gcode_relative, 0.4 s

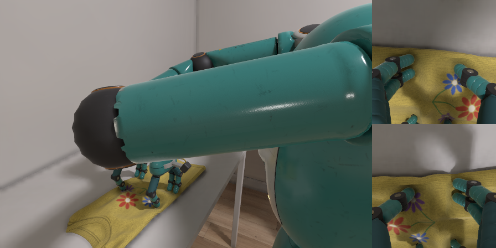R 523 -42 800, -1 -2 -100, -31 -95 2, 55, tips 0 -37 145, 12 34 147, -12 35 146. L 394 1 800, 0 -2 -100, 31 95 -2, 56, tips 0 38 145, 12 -36 146, -12 -36 146. Base. Camera 202 494 1229, 23 -90 -37, -97 -25 -1

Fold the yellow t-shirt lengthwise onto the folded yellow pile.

T1 G91 G1 X0.0 Y0.0 Z0.0 A0.0 B0.0 C0.0 S28.4
T1 M100 (thumb) 0.0 16.9 -3.0
T1 M100 (index) 0.0 -13.2 -2.1
T1 M100 (middle) 0.0 -12.4 -2.3
T2 G91 G1 X0.0 Y0.0 Z0.0 A0.0 B0.0 C0.0 S22.6
T2 M100 (thumb) 0.0 -21.0 -4.0
T2 M100 (index) 0.0 16.3 -2.0
T2 M100 (middle) 0.0 16.9 -2.1
